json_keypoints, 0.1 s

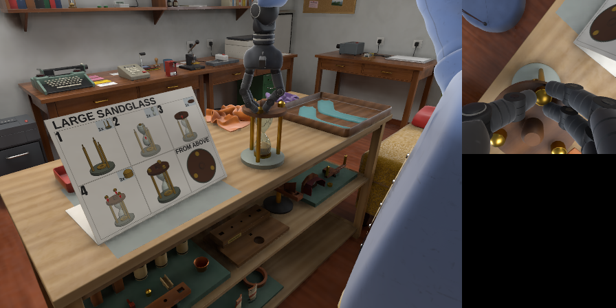R 600 -132 214, 0 0 -100, 83 56 0, 9, tips 0 -15 175, 15 17 177, -15 16 177. Base. Camera 24 578 493, 63 -64 -44, -71 -70 -1
{"arm": {"points": [600.9, -131.7, 333.9, 588.4, -140.1, 213.9, 612.3, -123.8, 213.8], "thumb": [0.0, -14.6, 175.4], "index": [15.2, 17.4, 177.2], "middle": [-15.2, 16.3, 177.5]}, "base": [0.0, 0.0, 0.000]}

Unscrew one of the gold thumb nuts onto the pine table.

{"arm": {"points": [601.3, -132.6, 334.5, 594.0, -138.8, 214.5, 608.6, -125.1, 214.5], "thumb": [0.0, 5.2, 165.2], "index": [15.2, 0.9, 171.0], "middle": [-15.2, -1.6, 169.9]}, "base": [0.0, 0.1, 0.000]}
